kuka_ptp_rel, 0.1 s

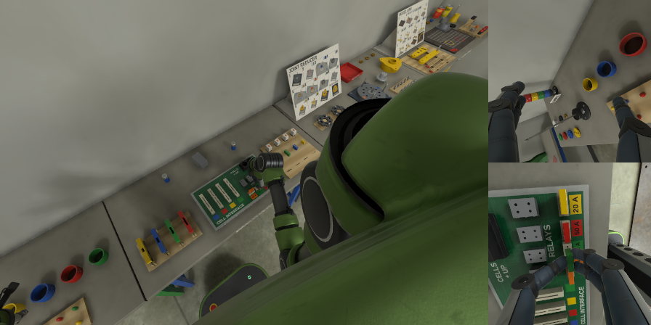R joints 27 -12 107 17 -66 149, 400 -359 67, -11 0 -99, -99 -1 11, 2, tips 0 -10 144, 12 9 147, -12 10 146. L joints 36 1 120 0 -109 0, 473 511 248, 63 47 -62, -50 -37 -78, 126, tips 0 75 145, 12 -74 147, -12 -74 147. Torso joints 775. Base. Head -37 57. Camera 88 -42 927, 43 -33 -84, -60 -80 0

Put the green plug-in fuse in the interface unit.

R: PTP_REL {A1 -0.45, A2 0.21, A3 -0.34, A4 -1.47, A5 0.06, A6 2.14}
R: GRIP(0.0)
